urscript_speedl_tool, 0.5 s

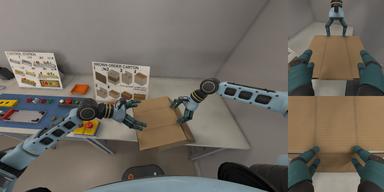R 194 491 281, -43 90 -10, -21 1 98, 82, tips 18 -48 131, 19 50 131, -19 50 131, -19 -50 131. L -23 420 235, 85 50 18, 21 0 -98, 112, tips 19 66 131, 19 -66 131, -19 -66 131, -19 66 131. Base. Head -6 50. Camera 1485, 0 77 64, 100 0 0

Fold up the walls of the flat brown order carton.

speedl(in_tool([-0.027, 0.000, -0.063, 0.00, 0.00, 0.00]), a=5) # right
rq_move(72) # right
set_thumb([0.001, -0.003, 0.000]) # right
set_index([0.000, 0.000, 0.000]) # right
set_middle([0.000, -0.004, -0.001]) # right
set_ring([0.000, 0.003, 0.000]) # right
speedl(in_tool([-0.007, 0.001, -0.014, 0.13, 0.13, 0.50]), a=5) # left
rq_move(0) # left
set_thumb([0.000, 0.000, 0.000]) # left
set_index([0.000, 0.000, 0.000]) # left
set_middle([0.000, 0.000, 0.000]) # left
set_ring([0.000, 0.000, 0.000]) # left
set_base([0.000, 0.000, 0.000])
set_head([0.00, 0.00])
